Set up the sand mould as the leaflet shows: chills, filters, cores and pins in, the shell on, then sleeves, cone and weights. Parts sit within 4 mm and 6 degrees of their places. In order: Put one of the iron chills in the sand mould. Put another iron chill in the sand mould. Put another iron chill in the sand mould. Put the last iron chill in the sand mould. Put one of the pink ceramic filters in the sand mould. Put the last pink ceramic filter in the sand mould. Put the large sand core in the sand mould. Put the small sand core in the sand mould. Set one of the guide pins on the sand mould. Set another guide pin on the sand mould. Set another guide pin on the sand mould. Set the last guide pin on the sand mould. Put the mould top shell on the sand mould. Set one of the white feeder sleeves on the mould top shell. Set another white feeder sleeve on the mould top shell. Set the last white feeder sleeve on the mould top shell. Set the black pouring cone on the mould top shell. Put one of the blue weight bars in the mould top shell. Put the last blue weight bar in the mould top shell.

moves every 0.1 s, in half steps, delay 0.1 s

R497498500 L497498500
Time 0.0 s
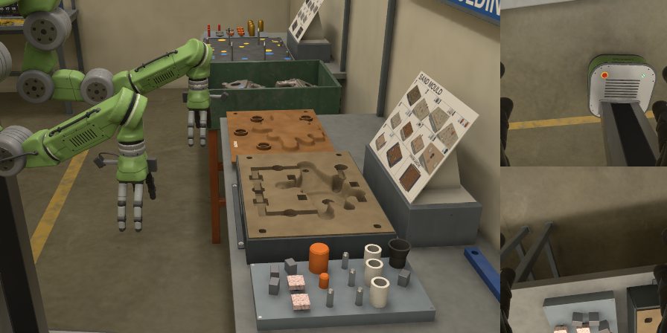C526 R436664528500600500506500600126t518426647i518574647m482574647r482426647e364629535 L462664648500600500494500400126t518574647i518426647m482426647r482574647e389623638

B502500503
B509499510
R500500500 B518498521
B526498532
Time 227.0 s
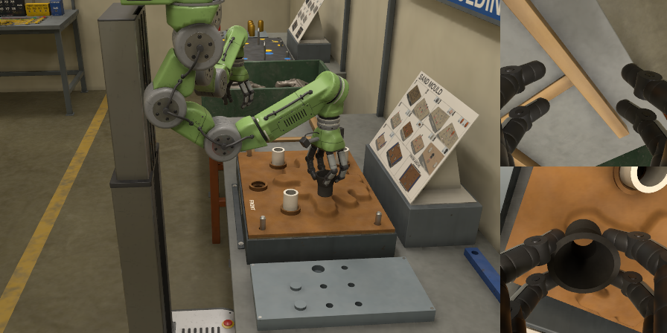C526 R552670587501600499443502582029t519478645i518523645m482523645r482477645e481636571 L488676757500600500415500553063t518539646i518460646m482461646r482539647e468634686

R414482572503500503500
R414482572
R414480572
R414480572e477470481 Le500502500
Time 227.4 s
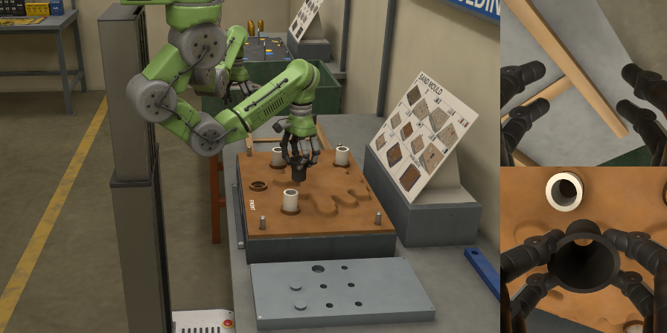C526 R532666604501600499443501582029t519478645i518523645m482523645r482477645e469631568 L488676757500600500415500553063t518539646i518460646m482461646r482539647e468634686

R415480573
R414482572i501455473m501455473r501545474
R417492569i501455473m501455473r501545474
R439524552i501455473m501455473r501545474e503516497
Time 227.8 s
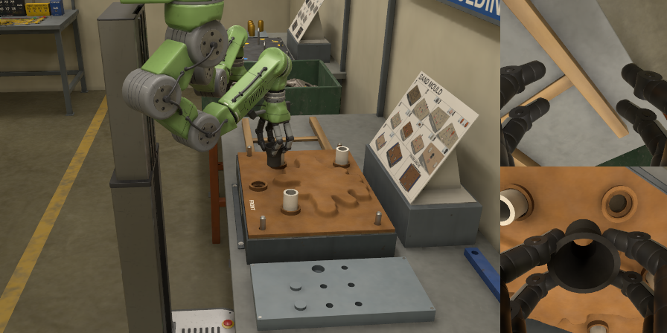C526 R517662618501600499443501582029t519478645i518523645m482523645r482477645e468628565 L488676757500600500415500553063t518539646i518460646m482461646r482539647e468634686

R462558530i501455473m501455473r501545474
R483574511i501455473m501454473r501545474e496546493 Le500500500
R494570503i501455473m501454473r501545474
R499560499i501455473m501455473r501545474
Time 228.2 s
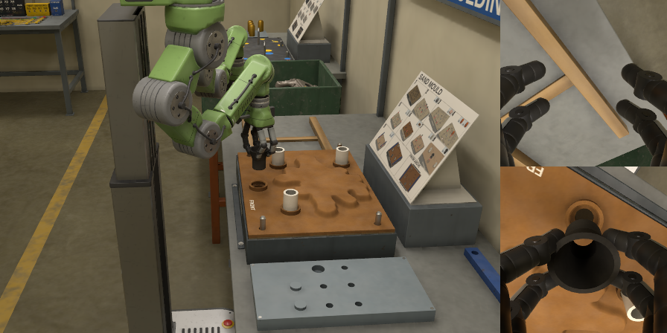C526 R508672626500600499443501582029t519478645i518523645m482523645r482477645e468634565 L488676758500600500415500553063t518539646i518460646m482461646r482539647e468635686

R499542499i501455473m501455473r501545474
R499522499i501455473m501455473r501545474
Ri501455473m501455473r501545474
Ri501455473m501455473r501545474
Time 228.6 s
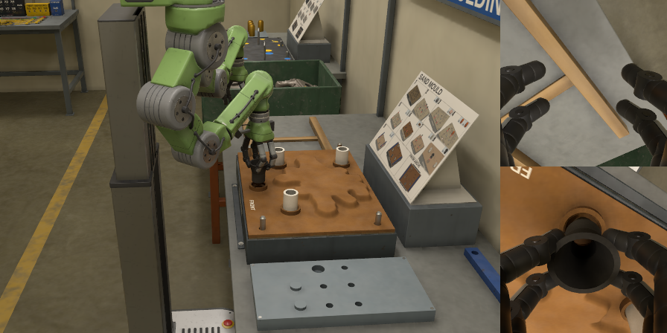C526 R508682626500600500443500582029t519478645i518523645m482523645r482477645e468640564 L488676757500600500415500553063t518539646i518460646m482461646r482539647e468634686

Ri502455473m502455473r502545474
Ri502455473m502455473r502545474
Ri502455473m502455473r502545474
Ri502455473m502455473r502545474
R499500496i502455472m502455472r502545473
Ri502455472m502455472r502545473
Rt498531484i502455473m502455473r502545474
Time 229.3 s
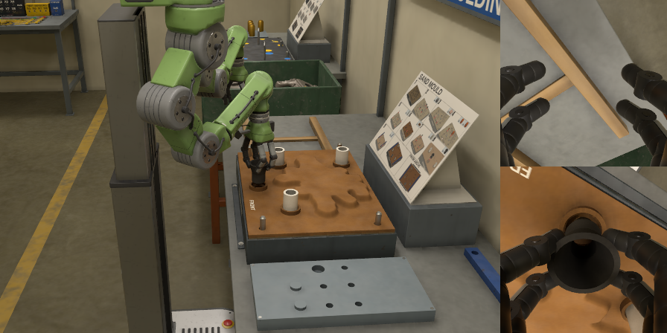C526 R508682626500600500443500582029t519478645i518523645m482523645r482477645e467640564 L488676758500600500415500553063t518539646i518460646m482461646r482539647e468634686

R499498499i502455473m502455473r502545474
Ri502455473m502455473r502545474
R499500499i502455473m502455473r502545474
R497504497i502455473m502455473r502545474
R497508497501502501500i502455473m502455473r502545474
R497510497i502455473m502455472r502545473
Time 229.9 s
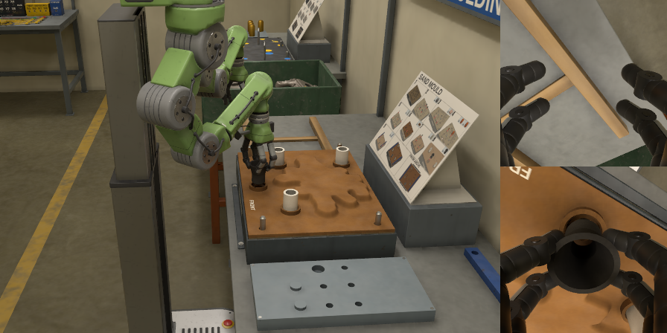C526 R508683626499600500443499582029t519478645i518523645m482523645r482477645e467640563 L488676757500600500415500553063t518539646i518460646m482461646r482539647e468634686

R499512496i502455473m502455472r502545473
R500512497i502455473m502455473r502545474
R499510499i502455473m502455473r502545474
R499510499i502455473m502455472r502545473
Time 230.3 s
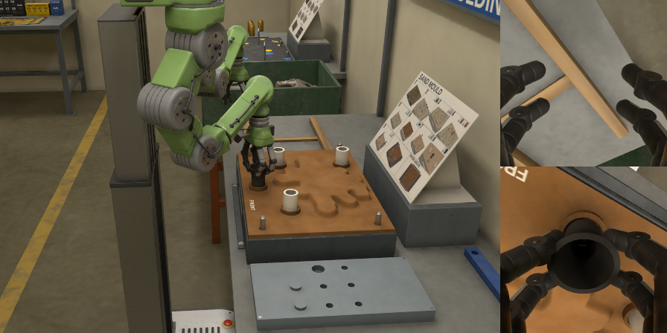C526 R508685625499600500444499583029t519478645i518523645m482523645r482477645e467642563 L488676757500600500415500553063t518539646i518460646m482461646r482539647e468634686

R499506499i502455473m502455472r502545473
Ri502455473m502455472r502545473
Ri502455473m502455473r502545474
Ri502455473m502455473r502545474
Rt499530485i502457475m502456474r502544475
R500502497t500515494i501477491m501476491r501523491
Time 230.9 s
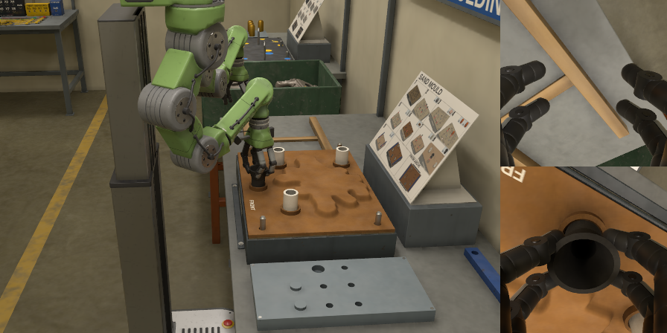C526 R508686625499600500444499583029t519478645i518523645m482523645r482477645e467642563 L488676757500600500415500553063t518539646i518460646m482461646r482539647e468634686

R500504497t500499500i500499500m500499500r500501500
Ri500501500m500501500r500499500
R499500499t499499500i500501500m500501500
Rt499499500i500501500m500501500r500499500
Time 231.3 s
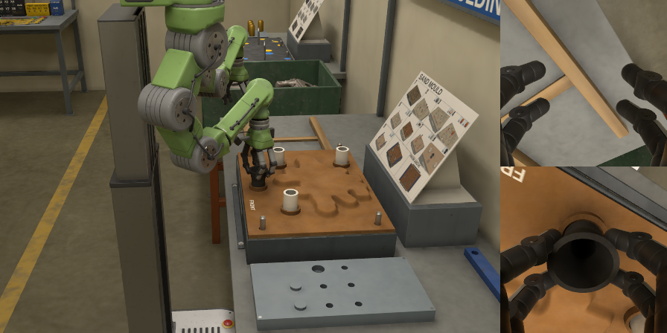C526 R508687625499600500444499583034t519475645i518525645m482526646r482474645e467642563 L488676757500600500415500553063t518539646i518460646m482461646r482539647e468634686

Rt500498500i500502500m500502500r500498500
Rt500490501i500510501m500510501r500491501
Rt500486501i500514501m500513501r500487501
Rt500490501i500510501m500509501r500490501
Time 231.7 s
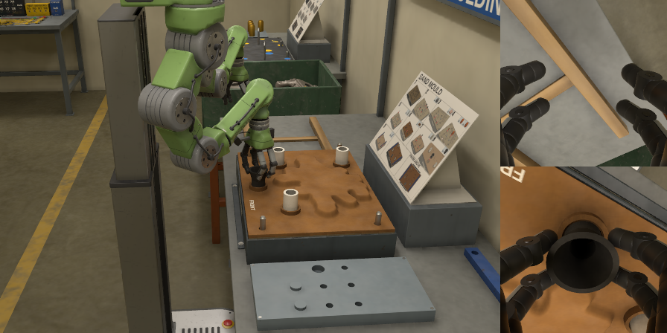C526 R508687625499600500444499583052t519466646i518534646m482534646r482466646e467643563 L488676757500600500415500553063t518539646i518460646m482461646r482539647e468634686

R499486499t500496500m500504500r500496500 L497486508
R499466499e501496501 L495464524e503466524
R499456499e504500504 L493450537e506452536
R499456499 L491450544
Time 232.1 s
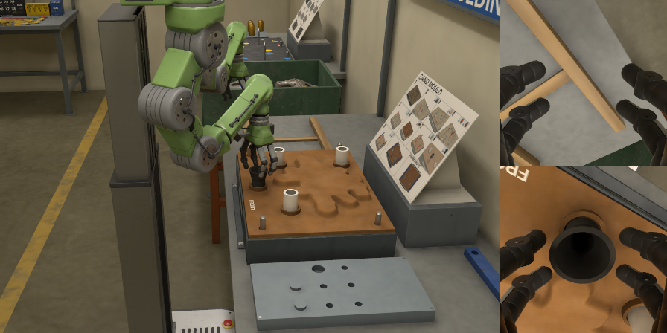C526 R508682625499600501444499583061t519462646i518538647m482538647r482462646e467642563 L487671761500600500415500553063t518539646i518460646m482461646r482539647e469632688

R499462499 L490458542
R499468499 L492464535
R499480499 L494478520
L497488506
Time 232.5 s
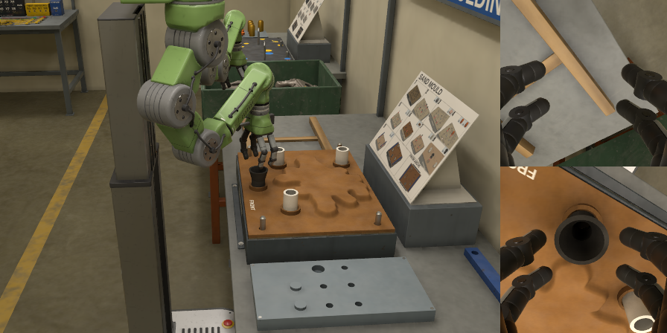C526 R508675626499600501444499583061t519462646i518538647m482538647r482462646e468639564 L486663769500600500415500553063t518539646i518460646m482461646r482539647e470624697

R499498496
Re497478494 Le500490500
hold
hold
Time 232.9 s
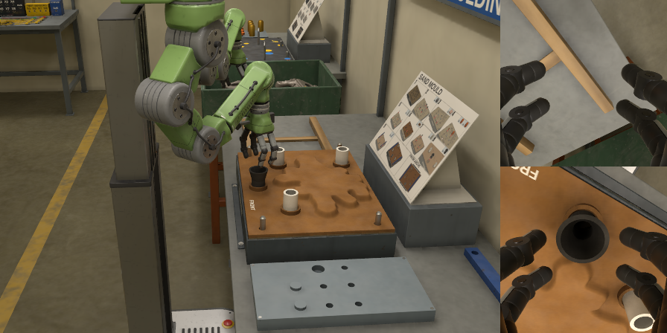C526 R508674625499600500444499583061t519462646i518538647m482538647r482462646e468635564 L485663770500600500415500553063t518539646i518460646m482461646r482539647e470622698

hold
B502497501
R499500499 B506490503
B512479506
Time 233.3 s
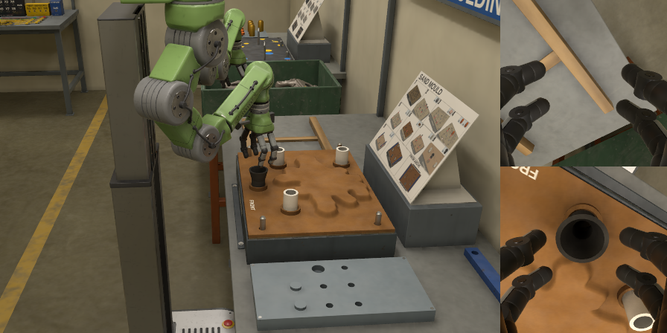C526 R508674625499600500443499582061t519462646i518538647m482538647r482462646e468635564 L485663770500600500415500553063t518539646i518460646m482461646r482539647e470623697

B518469509
B524459511
B528452513
B532447515
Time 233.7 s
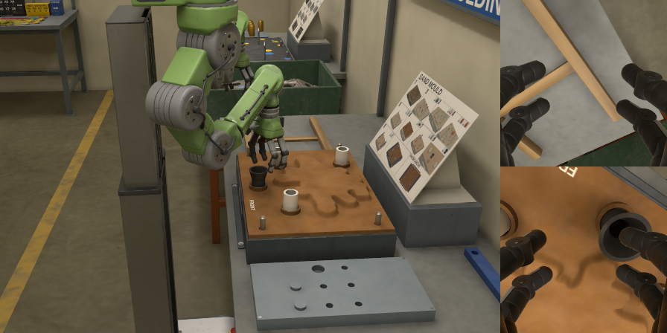C526 R519674611499600500441499581061t519462646i518538647m482538647r482462646e481635548 L491663754500600500414500550063t518539646i518460646m482461646r482539647e478622681

B534444516
B535442517
B534443517
B532445516
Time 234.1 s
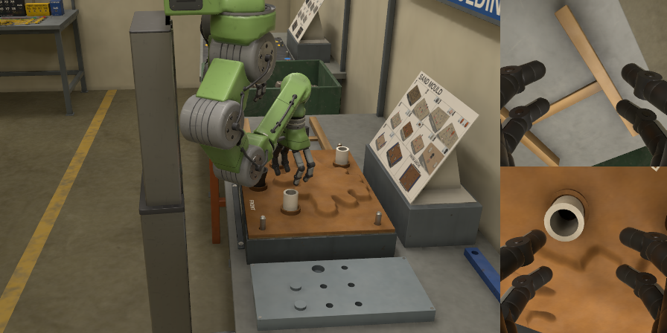C526 R536675592499600500437499578061t519462646i518538647m482538647r482462646e501635527 L502663734500600500411500546063t518539646i518460646m482461646r482539647e492623661

B530450514
B526456512
B521464510
B515473507
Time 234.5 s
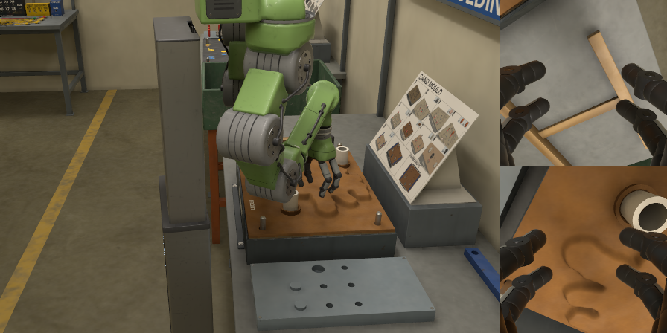C526 R548675578499600501434499575061t519462646i518538647m482538647r482462646e514635514 L510662718500600501410499543063t518539646i518460646m482461646r482539647e501623647

B509484505
L493504507
hold
hold
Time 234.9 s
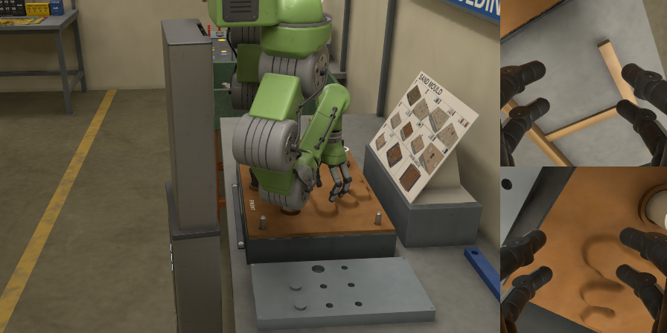C526 R552675573499600501433499575061t519462646i518538647m482538647r482462646e520635508 L512662714500600501409499542063t518539646i518460646m482461646r482539647e505623641

hold
hold
hold
hold
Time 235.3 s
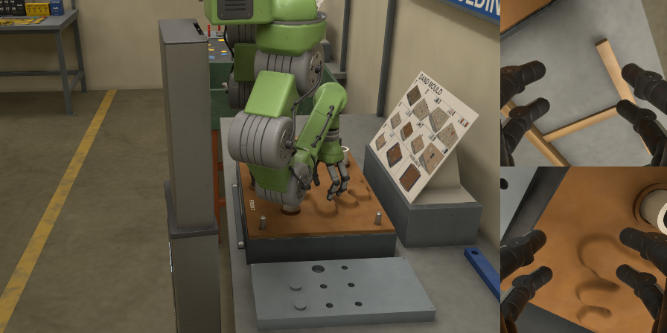C526 R552674575499600500433499575061t519462646i518538647m482538647r482462646e520635508 L511663715500600500409500542063t518539646i518460646m482461646r482539647e505623641

hold
hold
L497500500
R499506499e500506500 L499506499e500506500
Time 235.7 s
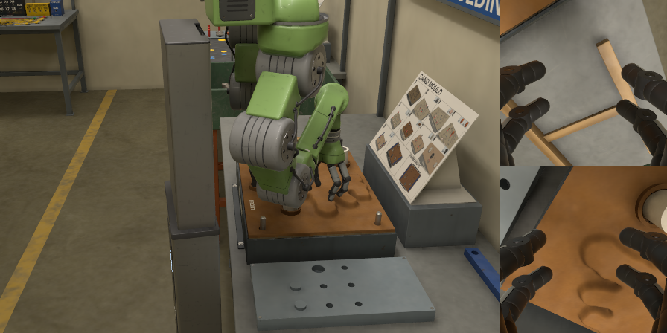C526 R552675574499600500433499575061t519462646i518538647m482538647r482462646e520635508 L511663715500600500409500542063t518539646i518460646m482461646r482539647e505623641

R500520497e500522500 L500518497e500522500
R500538494e500538500 L500534494e500538500
R500548497e500548500 L502546496e500548500
R500550497e500548500 L499550499e500548500
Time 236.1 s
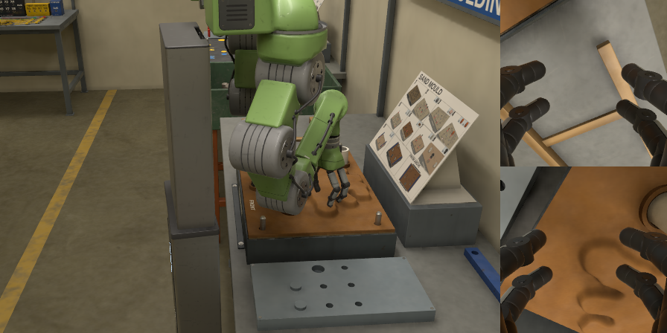C526 R552682574499600500434499575061t519462646i518538647m482538647r482462646e520642508 L511670714500600500409500542063t518539646i518460646m482461646r482539647e505630641

R499544499e500544500 L499544499e500544500
R499532499e500534500 L499530499e500534500
Re500520500 L500512497
hold
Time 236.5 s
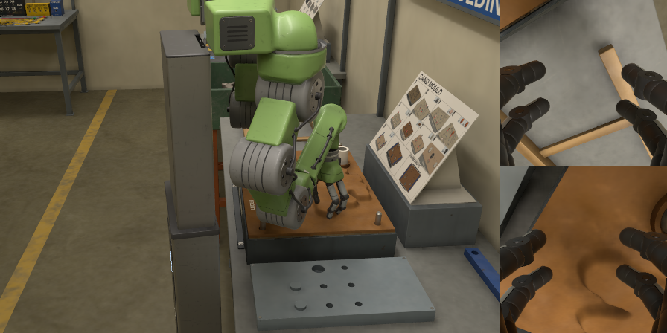C526 R552689574499600500433499575061t519462646i518538647m482538647r482462646e520649508 L511677715500600500409500542063t518539646i518460646m482461646r482539647e505636641

hold
hold
hold
R503474497t500503500i500497500m500497500r500503500
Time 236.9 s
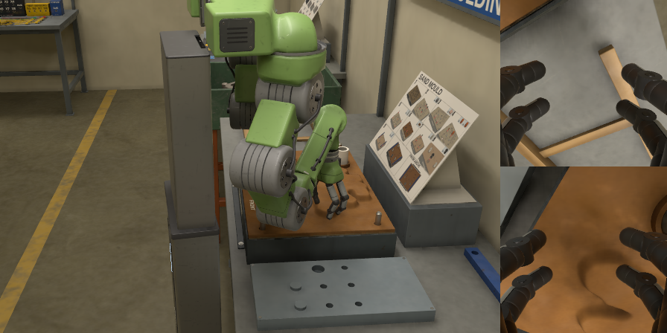C526 R552688574499600500434499575061t519462646i518538647m482538647r482462646e520650508 L511677714500600500409500542063t518539646i518460646m482461646r482539647e505637641

R510452493t500505500i500495500m500495500r500505500
R542468477500494500500i500495500 L499498499
R578500460500488500500t500503500i500495500m500495500r500505500
R598516453500482500500t500515497i500479495m500479495r500521495
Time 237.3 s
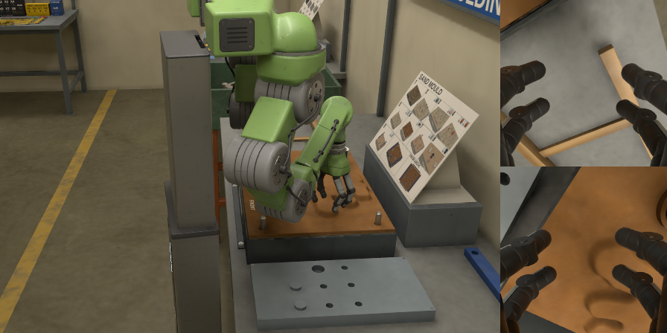C526 R560683570499600501430499572051t519466646i518533647m482533647r482467646e520645509 L511677714500600500409500542063t518539646i518460646m482461646r482539647e505637641

R602518451499478499500t500504499i500494499m500494499r500506499
R602520451499474499500t500498501i500504501m500504501r500496501
R601520450500472497500
R601518450500472497500
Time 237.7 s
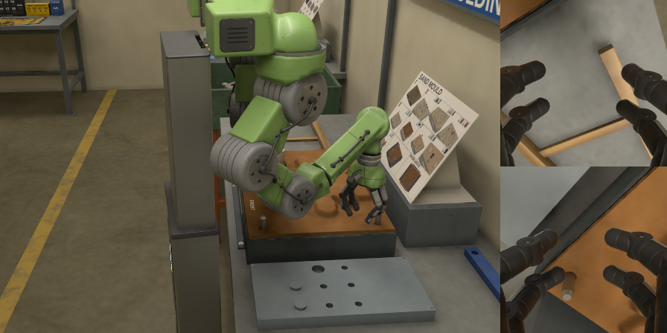C526 R579687561498600500420498560042t519470646i518528646m482528646r482472646e522645513 L511677714500600500409500542063t518539646i518460646m482461646r482539647e505637641

R599518451500472497500
R602518451500472497500
R602518451500472497500
R601518453500472497500e562492514
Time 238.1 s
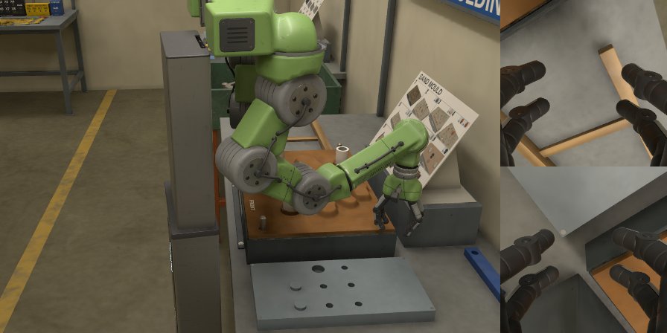C526 R600691552498600500410498543048t519468647i518532647m482532647r482468647e532644518 L511677714500600500409500542063t518539646i518460646m482461646r482539647e505637641

R599518451499472496500e566492509
R601518450499472496500e569490507
R601518450500474497500
R601518453502474496500
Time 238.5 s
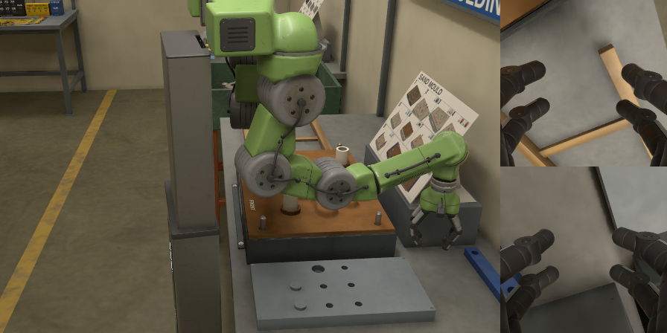C526 R621695542498600500403498524048t519468647i518532647m482532647r482468647e547642520 L512677715500600500409500542063t518539646i518460646m482461646r482539647e505637641

R599518451502472496500
R599518451500472497500
R601518453500472497500
R599522454500476494500
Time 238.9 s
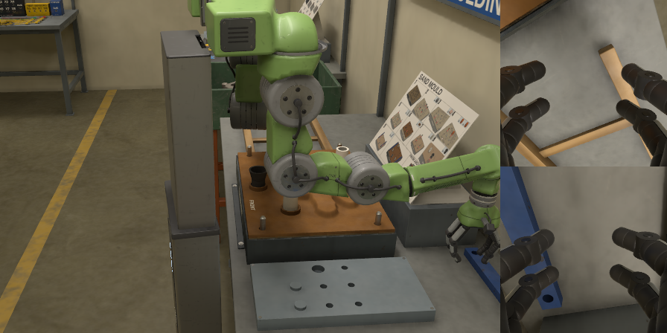C526 R642699532498600500400498505048t519468647i518532647m482532647r482468647e565639520 L512677714500600500409500542063t518539646i518460646m482461646r482539647e505637641

R592526455500480494500
R569538466500486497500
R543548479
R520548489
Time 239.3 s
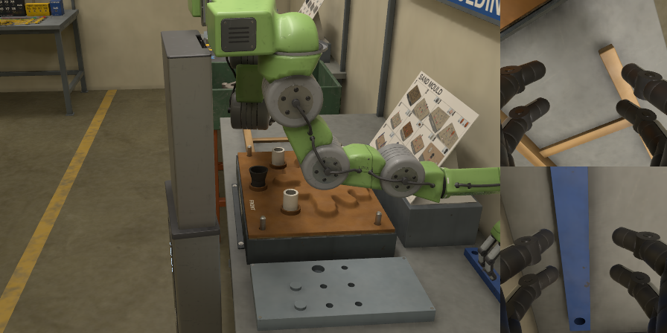C526 R659706524498600500400498492048t519468647i518532647m482532647r482468647e582633518 L512677714500600500409500542063t518539646i518460646m482461646r482539647e505637641

R506538497500500494500
R499522499
hold
hold
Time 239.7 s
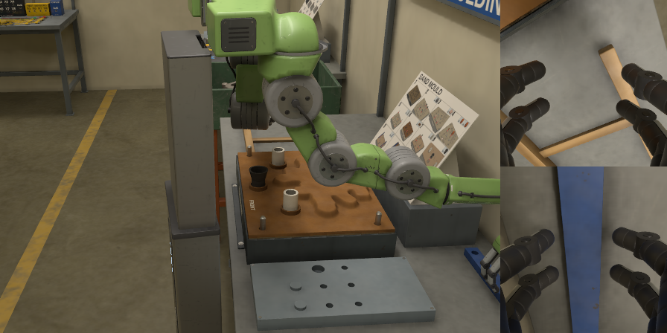C526 R661713523500600500400500492048t519468647i518532647m482532647r482468647e585634517 L511677714500600500409500542063t518539646i518460646m482461646r482539647e505637641

hold
R499514501
R499526501
R499530499
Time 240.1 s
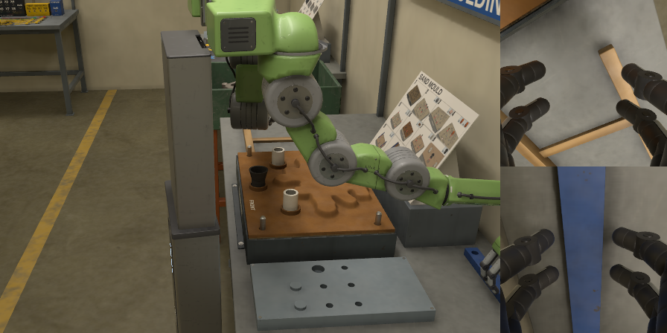C526 R660715523500600500400500492048t519468647i518532647m482532647r482468647e585634518 L511677714500600500409500542063t518539646i518460646m482461646r482539647e505637641

R499526499
hold
R496504498
hold
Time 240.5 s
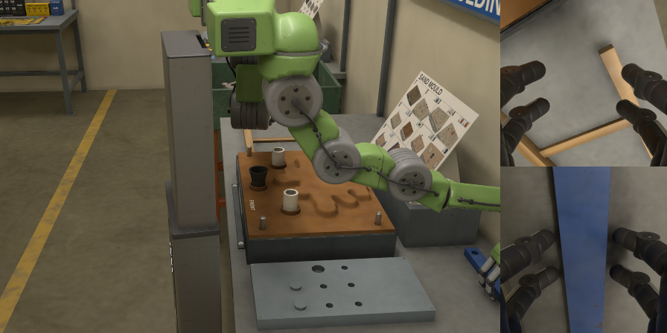C526 R661719523500600500400500492048t519468647i518532647m482532647r482468647e587635518 L512677714500600500409500542063t518539646i518460646m482461646r482539647e505637641

hold
Rt500503500i500497500m500497500r500503500
R500498497t500509500i500491500m500491500r500508500
Rt500512500i500488500m500488500r500512500
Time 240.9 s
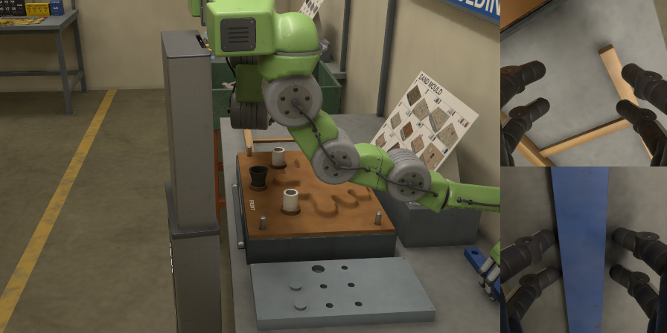C526 R661720523500600500400500492041t519472647i518529647m482529647r482471647e586635518 L511677714500600500409500542063t518539646i518460646m482461646r482539647e505637641

Rt500505499i500493499m500493499r500507499
Rt500516494i500476491m500476491r500523492
Rt500529486i500459478m500459478r500539479
Rt500536480i500451469m500451469r500548469
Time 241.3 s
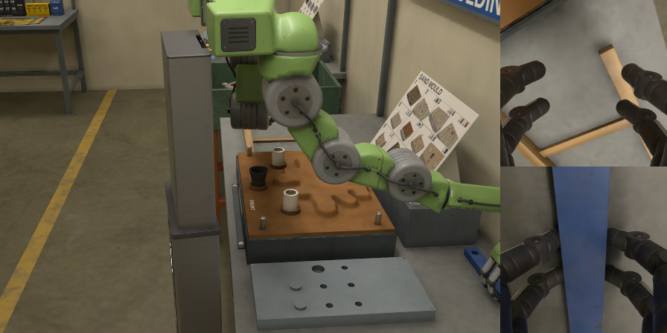C526 R661720523500600500400500492031t519477646i518523646m482523646r482477646e587635518 L511677714500600500409500542063t518539646i518460646m482461646r482539647e505637641

Rm500452470r500547470
Rt500534481r500546471
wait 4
R496494498
hold
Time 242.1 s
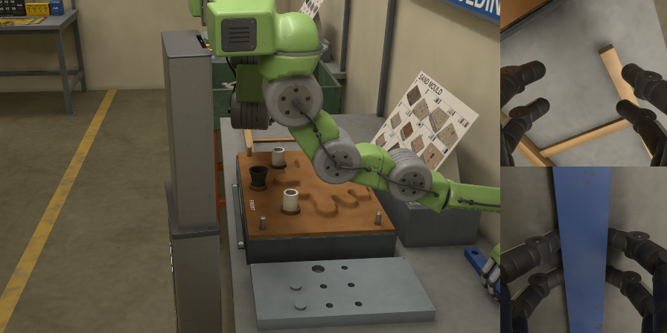C526 R661720523500600500400500492029t519478646i518523646m482523646r482478646e586635518 L512677714500600500409500542063t518539646i518460646m482461646r482539647e505637641

hold
hold
R496472498
R494452500
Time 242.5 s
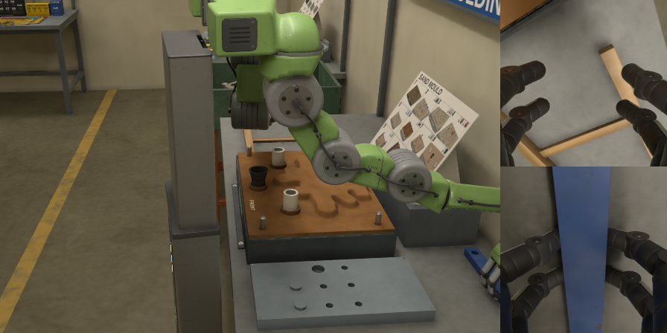C526 R660720523499600500400499492029t519478646i518523646m482523646r482478646e586636518 L512677714500600500409500542063t518539646i518460646m482461646r482539647e505637641

R503434500
R507426502
R501420501
R499434501
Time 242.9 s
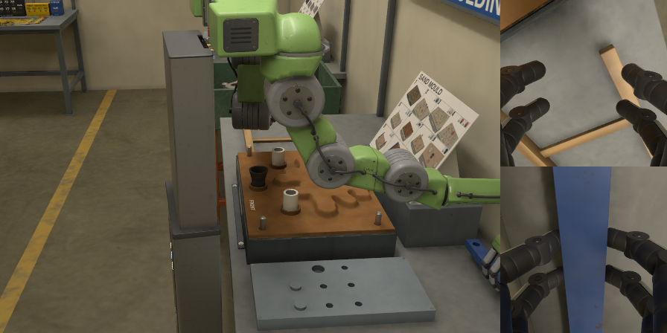C526 R660709523499600500400499492029t519478646i518523646m482523646r482478646e583634517 L512677714500600500409500542063t518539646i518460646m482461646r482539647e505636641

R501456501
hold
hold
hold
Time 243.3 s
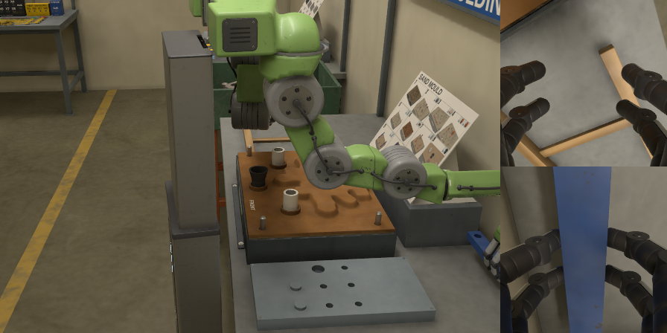C526 R660706523500600500400500492029t519478646i518523646m482523646r482478646e583633518 L512677714500600500409500542063t518539646i518460646m482461646r482539647e505636641

B499500499
B492504495
B479511487
B465518479
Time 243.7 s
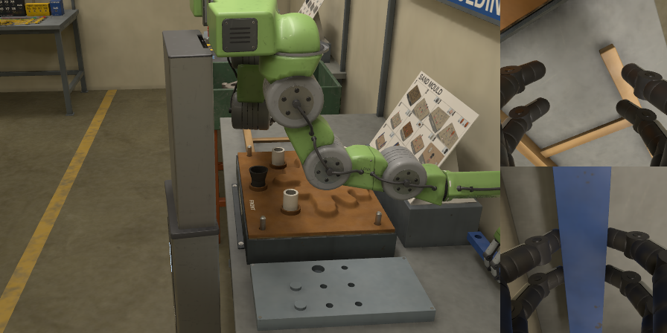C526 R659706522499600500400499493029t519478646i518523646m482523646r482478646e582633517 L512676714499600500410499543063t518539646i518460646m482461646r482539647e504636641

B455523473
B451525471
R490480504500500497500 B453524472
B461520476
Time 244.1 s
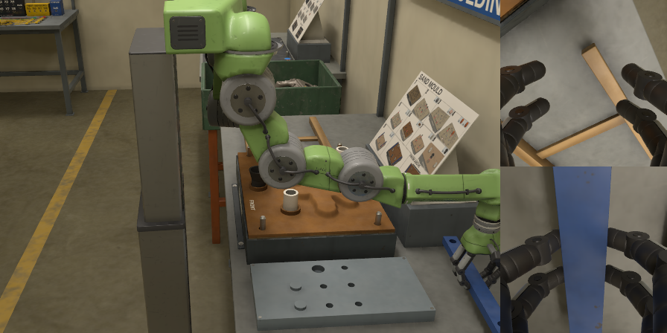C526 R634705515500600500400500501029t519478645i518523646m482523646r482478646e560634516 L502676718500600500413500549063t518539646i518460646m482461646r482539647e491636645

R510494499 B474513483
B489506492
hold
hold
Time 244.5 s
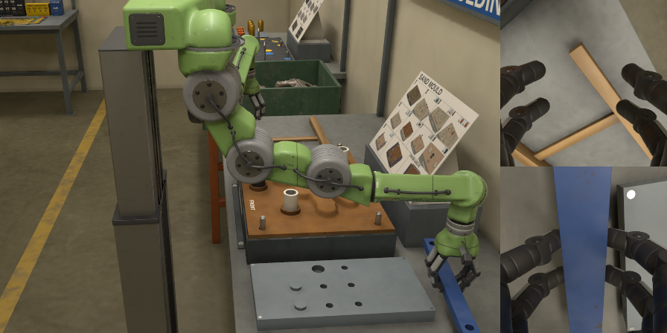C526 R622705513500600500400500505029t519478645i518523646m482523646r482478646e546633516 L499677721500600500415500553063t518539646i518460646m482461646r482539647e483636649

hold
R490480501
hold
hold
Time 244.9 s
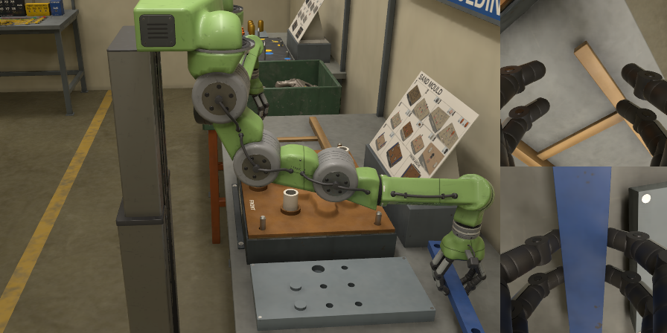C526 R624706512500600500400500505029t519478646i518523646m482523646r482478646e546634516 L501677720500600500415499553063t518539646i518460646m482461646r482539647e484637649

hold
hold
hold
hold
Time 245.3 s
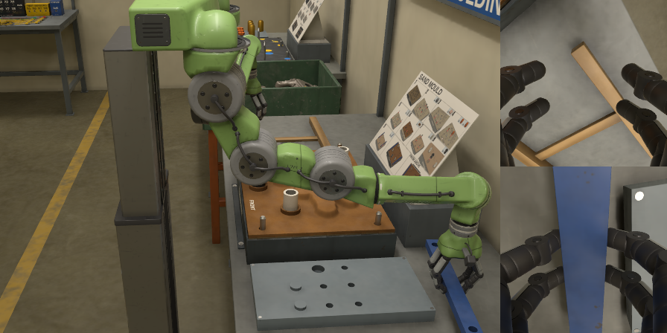C526 R623706513500600500400500505029t519478646i518523646m482523646r482478646e546633516 L500677721500600500415500553063t518539646i518460646m482461646r482539647e484637649

R481458504500502500500
R463432507500506500500
R440430515500518497500
R421442521500530500500
